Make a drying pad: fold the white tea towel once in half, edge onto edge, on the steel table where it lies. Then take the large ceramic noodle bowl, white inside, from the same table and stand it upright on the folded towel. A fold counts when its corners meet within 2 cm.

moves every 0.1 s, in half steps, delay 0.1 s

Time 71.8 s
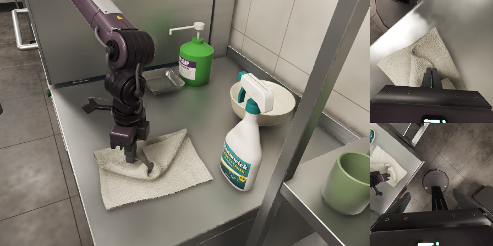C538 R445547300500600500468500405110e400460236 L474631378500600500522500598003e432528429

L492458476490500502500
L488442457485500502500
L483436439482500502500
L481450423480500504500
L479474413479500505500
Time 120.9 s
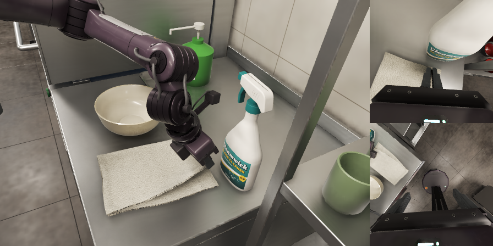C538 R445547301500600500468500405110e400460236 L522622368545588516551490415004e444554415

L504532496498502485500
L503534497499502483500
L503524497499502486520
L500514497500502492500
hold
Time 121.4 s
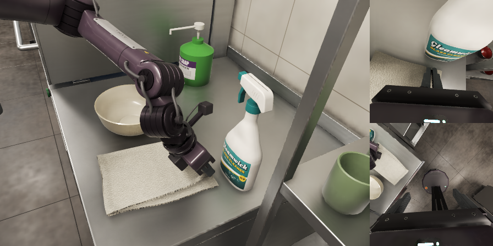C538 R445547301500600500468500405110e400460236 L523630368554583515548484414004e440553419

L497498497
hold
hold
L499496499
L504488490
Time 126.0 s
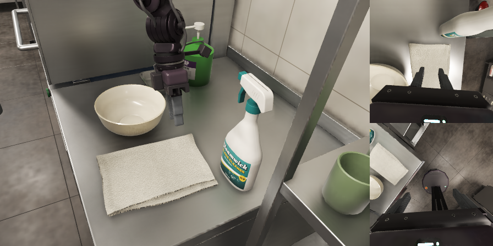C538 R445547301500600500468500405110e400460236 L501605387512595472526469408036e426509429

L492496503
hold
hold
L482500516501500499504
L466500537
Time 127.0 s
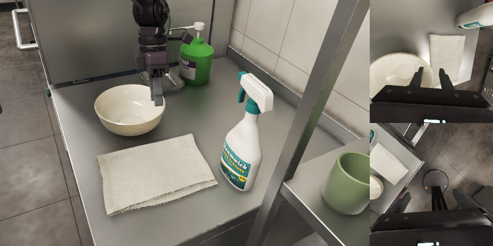C538 R445547301500600500468500405110e400460236 L488603405508595470524469408040e416495427

L441498571
L441500574
L443502575
L444506576
L449508575
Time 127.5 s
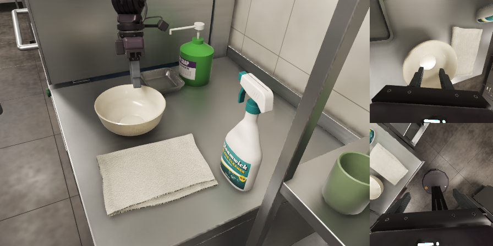C538 R445547301500600500468500405110e400460236 L471604428508595470524469408040e408488424

L458510564
L470510551
L483506528
L493500507501500499500
hold
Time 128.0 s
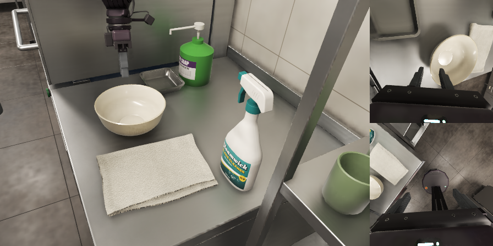C538 R445547301500600500468500405110e400460236 L463607441508595470524469408040e408488424

hold
L497498497
hold
hold
L500500497
hold
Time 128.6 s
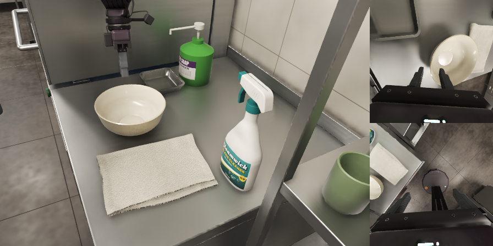C538 R445547301500600500468500405110e400460236 L463607441508595470524469408040e408488425

L497498497
hold
hold
L500522492
L501546484
L503552481
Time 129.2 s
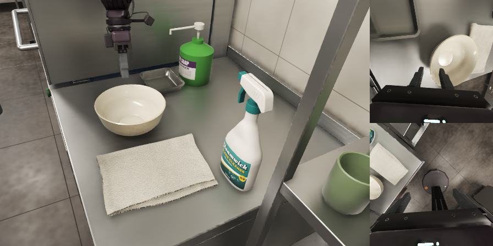C538 R445547300500600500468500405110e400460236 L463610440508595470524469408040e409491426

L503542484
L499532489
L498522490
hold
L497500497
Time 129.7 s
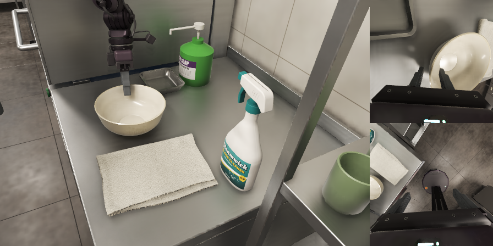C538 R445547301500600500468500405110e400460236 L464620437508595470524469408040e412496428

hold
L499498499500500500460
hold
hold
hold
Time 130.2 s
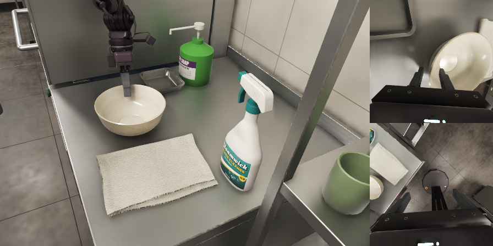C538 R445547301500600500468500405110e400460236 L464620437508595470524469408040e412496428

hold
hold
hold
hold
hold
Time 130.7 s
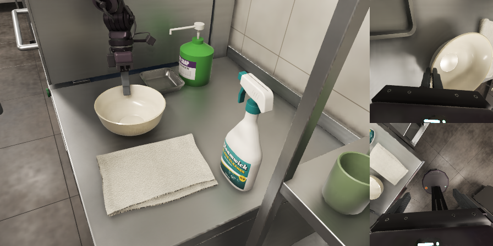C538 R445547301500600500468500405110e400460236 L464620437508595471524470408005e412496428

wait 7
L497496497
hold
hold
L498472496
L501450487e481482494
L514444461
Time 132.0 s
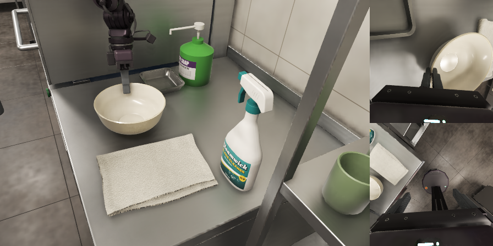C538 R445547301500600500468500405110e400460236 L464616436507596472524471407005e410493427

L526448432496498499500
L533466416
L536484409
L538496407
L538496407493502499500
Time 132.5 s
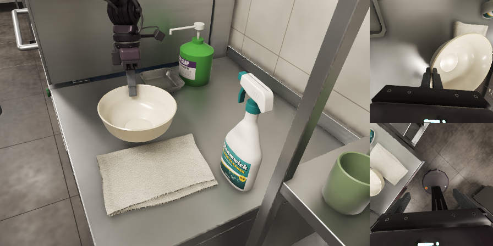C538 R445547300500600500468500405110e400460236 L474609414508596472525471408005e409492426

L536496406491502498500
L534500409
L526512429
L517526451
L509528473
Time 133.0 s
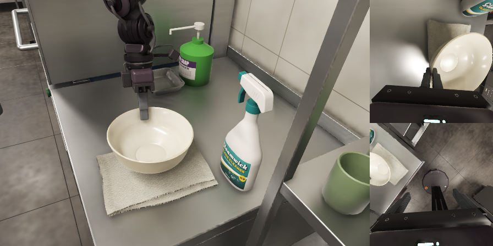C538 R445547300500600500468500405110e400460236 L482612395508595470525469408005e415499429

L502524489
L498516496496500499500
L496508496
hold
L497496497
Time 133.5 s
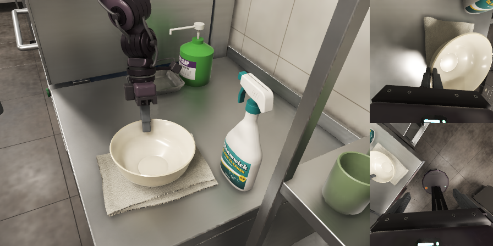C538 R445547301500600500468500405110e400460236 L483619393508595469525468408005e420504430

hold
hold
L497500497500500500535
hold
hold
hold
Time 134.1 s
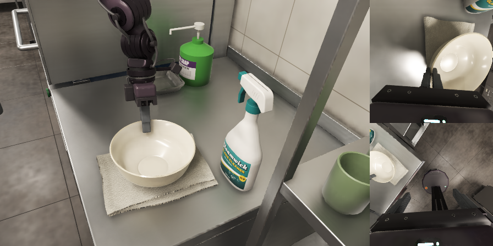C538 R445547301500600500468500405110e400460236 L483619392508595470525469408017e420505430

hold
hold
L497494500
L496478504
L495456512
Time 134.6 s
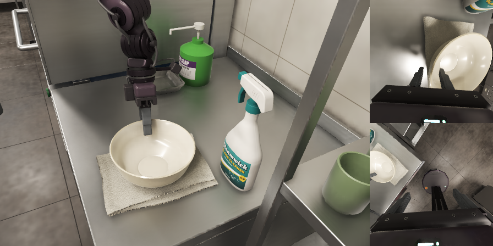C538 R445547301500600500468500405110e400460236 L483618392508595469525468408040e420504430

L493432520
L494416524
L503410530
L510416528
L508448518
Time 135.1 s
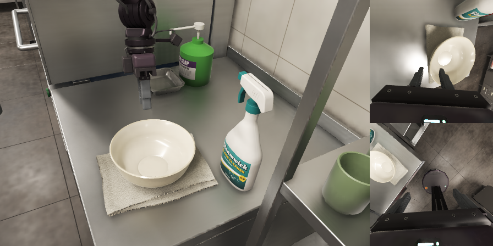C538 R445547300500600500468500405110e400460236 L483598399508595469525468408040e410492426

hold
hold
hold
hold
hold
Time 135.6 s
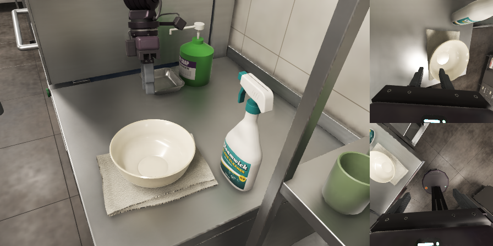C538 R445547301500600500468500405110e400460236 L484594401508595469525468408040e410491426

hold
L496498499
hold
hold
hold
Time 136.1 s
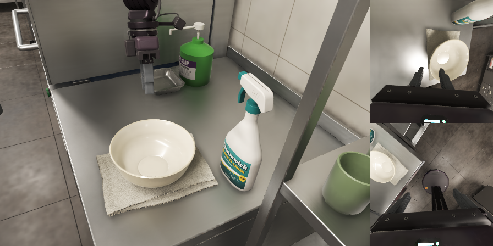C538 R445547301500600500468500405110e400460236 L484594401508595469525468408040e410491426

hold
hold
hold
hold
hold
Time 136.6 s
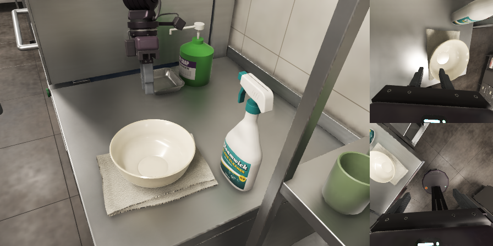C538 R445547301500600500468500405110e400460236 L484594401508595469525468408040e410491426

done
